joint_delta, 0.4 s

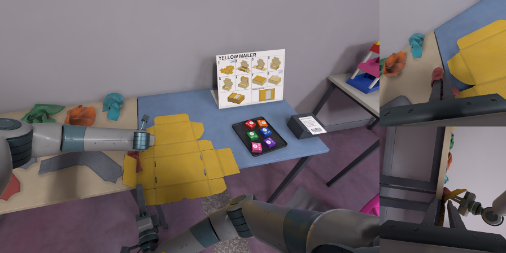R joints 30 2 -108 80 -60 -93 20, 498 113 784, 99 12 0, 0 0 100, 30. L joints 76 18 -116 87 25 -69 -95, 753 112 828, 70 16 -69, -11 -94 -33, 3. Torso joints 787. Base. Camera 134 -16 1513, 67 -15 -73, -21 -98 0

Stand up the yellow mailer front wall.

R500500500501501500499470 L500500500500500500500497 B500500500
